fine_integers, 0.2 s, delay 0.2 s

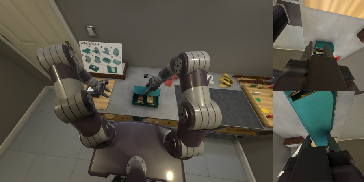R 448 -34 202, 9 42 -90, -100 5 -8, 55. L 371 277 198, 7 -38 -92, 100 0 8, 40. Base. Head 6 58. Camera 10 8 859, 53 5 -85, 10 -99 0
44830,-3375,20171,-19191,19749,3476,5526,37075,27679,19783,19912,19661,-3111,3986,0,0,0,1038,10110

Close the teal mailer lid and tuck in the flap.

42735,-3274,15880,-19070,19341,2789,6435,37113,27675,19775,19911,19662,-3114,3986,0,8,-1,1033,10110
